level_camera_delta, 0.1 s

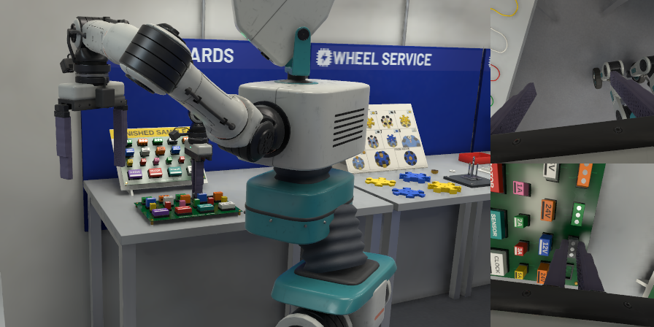R -138 493 1735, 0 100 0, -42 0 91, 15. L -293 260 1084, 0 100 0, 54 0 84, 128. Base. Camera 529, 1 22 98, 100 -3 0

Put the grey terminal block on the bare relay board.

R500497500500501500513 L500500500 B500500500
